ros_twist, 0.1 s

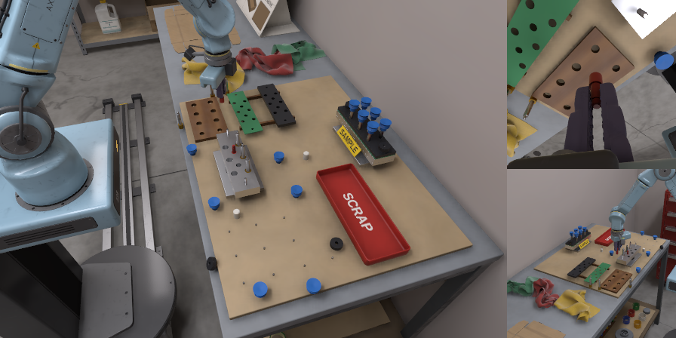R 491 162 165, 1 0 -100, -55 -84 0, 8. Base. Camera 368 -617 683, 18 66 -73, 96 -27 -2

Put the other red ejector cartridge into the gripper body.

twist: {linear: {x: -0.005, y: -0.225, z: 0.013}, angular: {x: -0.04, y: 0.06, z: 0.66}}
gripper: {position: 0.000}
cmd_vel: {linear: {x: 0.000, y: 0.000}, angular: {z: 0.00}}
